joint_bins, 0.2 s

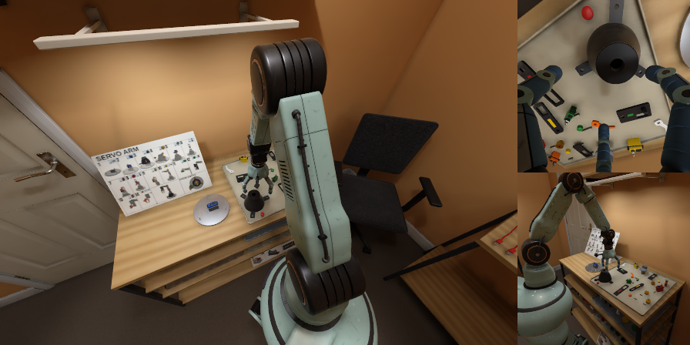R joints 30 28 119 6 27 -45, 359 -219 906, 1 -1 -100, 99 15 1, 115, tips 0 -66 147, 57 33 147, -57 33 147. Torso joints 302. Base. Head -48 48. Camera 23 151 1553, 45 -50 -74, -74 -67 0

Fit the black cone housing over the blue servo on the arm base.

126 127 130 129 129 118 208 128 128 128 128 128 128 128 128 128 128 128 128 128 128 128
